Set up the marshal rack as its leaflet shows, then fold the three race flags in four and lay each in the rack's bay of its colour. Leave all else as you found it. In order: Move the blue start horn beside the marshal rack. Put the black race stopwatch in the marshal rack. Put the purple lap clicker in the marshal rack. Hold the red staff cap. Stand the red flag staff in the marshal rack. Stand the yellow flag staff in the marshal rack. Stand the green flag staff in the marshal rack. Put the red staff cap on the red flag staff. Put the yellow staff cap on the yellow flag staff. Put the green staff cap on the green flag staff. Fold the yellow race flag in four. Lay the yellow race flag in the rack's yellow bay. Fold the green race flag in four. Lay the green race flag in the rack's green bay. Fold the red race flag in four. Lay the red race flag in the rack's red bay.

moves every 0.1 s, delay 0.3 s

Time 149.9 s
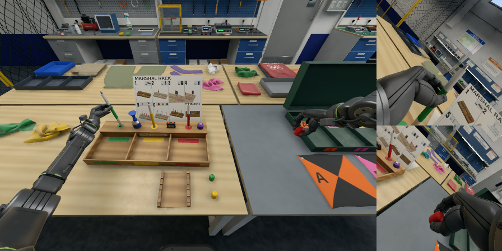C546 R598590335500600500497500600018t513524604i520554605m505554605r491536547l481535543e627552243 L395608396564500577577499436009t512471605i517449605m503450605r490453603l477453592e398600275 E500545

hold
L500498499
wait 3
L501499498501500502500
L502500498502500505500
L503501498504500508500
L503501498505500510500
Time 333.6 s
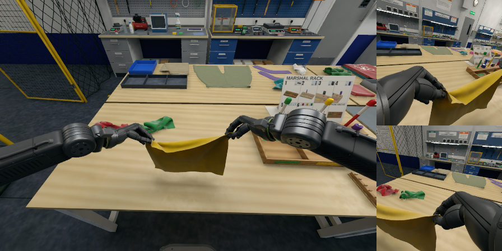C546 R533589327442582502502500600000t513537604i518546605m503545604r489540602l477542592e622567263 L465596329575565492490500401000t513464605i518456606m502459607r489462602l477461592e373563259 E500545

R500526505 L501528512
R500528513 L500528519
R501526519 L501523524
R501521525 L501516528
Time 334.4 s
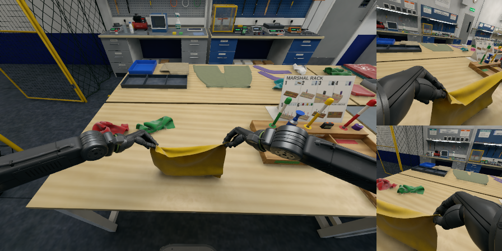C546 R534604333443582501501500600000t513537604i518546605m503545604r489540602l477542592e620572264 L465610337574566491488499401000t513464605i518456606m502459607r489462602l477461592e376567267 E500545

R500510535 L501513534
R500513532 L501516532
R500516531 L501518530
R501519529 L500520529
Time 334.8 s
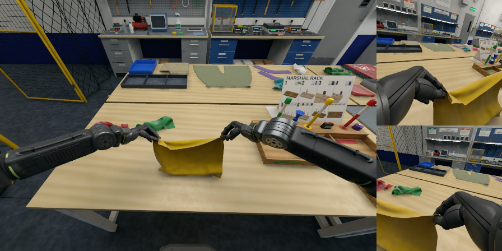C546 R534607344443582501502500600000t513537604i518546605m503545604r489540602l477542592e616576270 L466613348574566491488499401000t513464605i518456606m502459607r489462602l477461592e381570274 E500545

R501522529 L498522527
R502524527e486509515 L498525525
R501525526 L499525522
R501526524 L499527521
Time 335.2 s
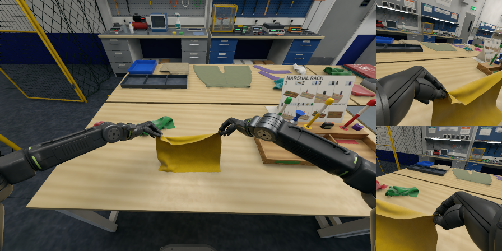C546 R534612354443582501502500600000t513537604i518546605m503545604r489540602l477542592e611579275 L466619358574567491488499401000t513464605i518456606m502459607r489462602l477461592e386575280 E500545

R501527522 L500527520
R501528520 L500530519
R501529518 L500531517
R501531517 L500528514
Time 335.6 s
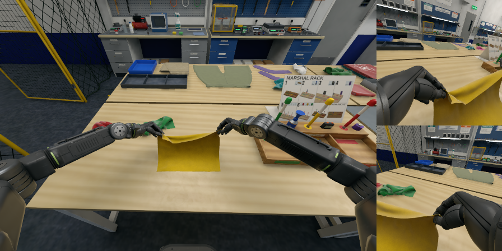C546 R535621362443582501502500600000t513537604i518546605m503545604r489540602l477542592e607582280 L465628365574566491488499401000t513464605i518456606m502459607r489462602l477461592e392581284 E500545

R501531517 L500522510
R500527514 L501513505
R499520510 L501507501
R499512505
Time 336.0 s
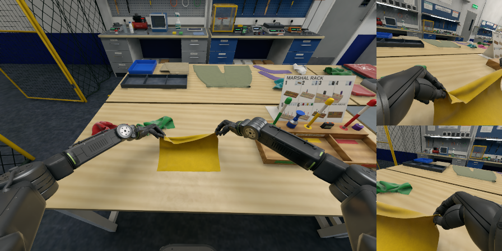C546 R535631368443582501502500600000t513537604i518546605m503545604r489540602l477542592e602586283 L465637370574566491488499401000t513464605i518456606m502459607r489462602l477461592e399588286 E500545

L500500499
hold
hold
hold
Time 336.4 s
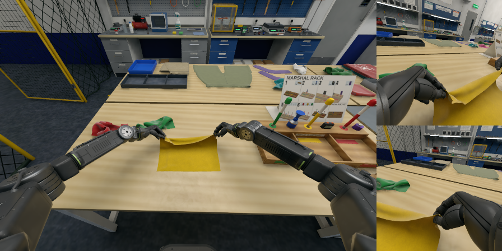C546 R535636371443582501502500600000t512537604i518546605m503545604r489540602l477542592e599588284 L466639371574567491489499401000t513464605i518456606m502459607r489462602l477461592e400590286 E500545

hold
R500499499
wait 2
R499499494501500499500 L499499494502499501500
R499499488503500499500 L498499489504499502500e490494495
R498500481505500498500 L497499482507499504500
R498500475506500498500 L496498476508499505500
R498501472507500497500 L496499472509499506500
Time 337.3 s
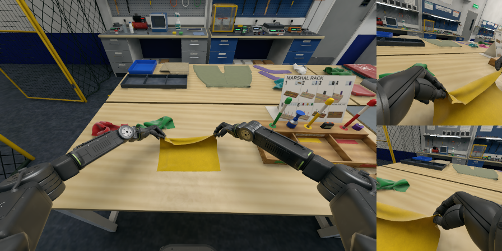C546 R535636370443582502502499600000t512537604i518546605m503545604r489540602l477542592e600589283 L465639370574567493489501401000t513464605i518456606m502459607r489462602l477461592e399589285 E500545

R500503470507500497500 L496500470509499506500e479483488
R499504470507500497500 L498501469509500506500e482493483
R500505470507500497500 L500502468509501506500e486510474
R499505471507500497500 L501505467509501507500e490523467
